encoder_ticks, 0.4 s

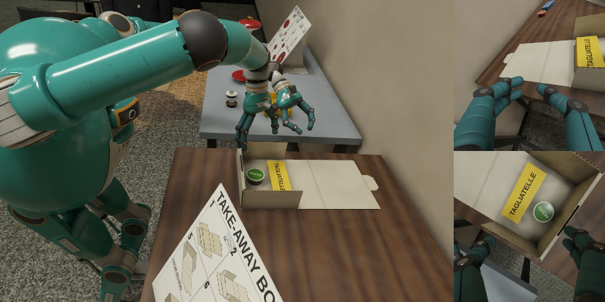R joints 135 21 -111 76 -66 68 37, 516 59 126, 14 -12 -98, -79 -61 -3, 112, tips 0 -65 146, 12 64 147, -12 64 147. L joints 75 62 -60 72 132 -35 5, 680 178 91, 45 -73 -51, -89 -33 -31, 22, tips 0 20 146, 12 -18 147, -12 -19 146. Torso joints 426. Base. Camera 418 -649 637, 1 78 -63, 100 3 5
3579,2283,787,2916,1298,2821,2463,112,0,-65,146,12,64,147,-12,64,147,2904,2752,1363,2872,3550,1644,2109,22,0,20,146,12,-18,147,-12,-19,146,426,0,0,2048

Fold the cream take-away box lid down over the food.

3580,2285,787,2918,1298,2821,2464,112,0,-65,146,12,63,147,-12,64,147,2851,2691,1394,2823,3616,1742,2131,8,0,10,143,12,-9,144,-12,-11,145,426,0,0,2048
